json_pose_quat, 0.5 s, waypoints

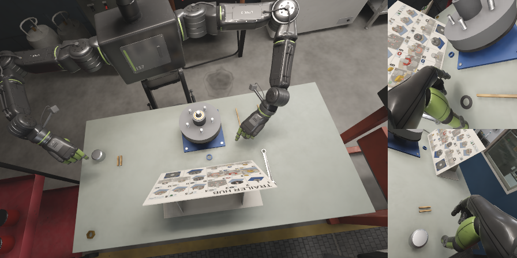R 324 -399 1015, 1 -1 -100, 76 65 0, 32, tips 15 14 124, 15 79 125, 6 44 74, -10 41 65, -21 39 60. L 425 307 913, 1 1 -100, -34 94 1, 71, tips 15 12 123, 15 -105 124, 6 -43 74, -10 -40 66, -22 -39 60. Base. Camera 714 67 1761, -41 2 -91, 29 95 -11
{"right": {"position": [0.324, -0.399, 1.015], "rotation": [0.009, 0.420, 0.908, -0.003], "gripper": 0.032, "thumb": [0.015, 0.014, 0.124], "index": [0.015, 0.079, 0.125], "middle": [0.006, 0.044, 0.074], "ring": [-0.010, 0.041, 0.065], "little": [-0.021, 0.039, 0.060]}, "left": {"position": [0.425, 0.307, 0.913], "rotation": [0.004, -0.171, 0.985, 0.005], "gripper": 0.071, "thumb": [0.015, 0.012, 0.123], "index": [0.015, -0.105, 0.124], "middle": [0.006, -0.043, 0.074], "ring": [-0.010, -0.040, 0.066], "little": [-0.022, -0.039, 0.060]}, "base": [0.000, 0.000, 0.000]}

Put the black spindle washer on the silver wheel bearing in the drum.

{"right": {"index": [0.015, 0.078, 0.125]}, "left": {"position": [0.425, 0.309, 0.893], "rotation": [0.003, -0.171, 0.985, 0.001], "gripper": 0.043, "thumb": [0.015, -0.009, 0.117], "index": [0.015, -0.086, 0.119], "ring": [-0.010, -0.041, 0.066], "little": [-0.022, -0.039, 0.059]}}
